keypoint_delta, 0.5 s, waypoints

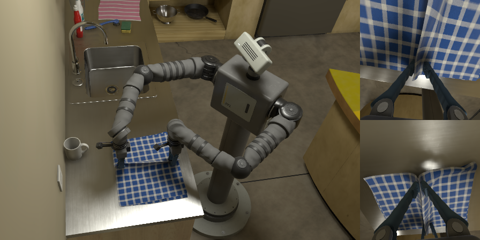R -157 1506 1021, 0 100 0, -26 0 96, 4. L 92 1547 1088, 0 100 0, -26 0 97, 18. Camera 1567, 6 75 66, 100 -8 0

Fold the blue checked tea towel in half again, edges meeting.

R500500500501500496499500504 L500506500500499499500499499
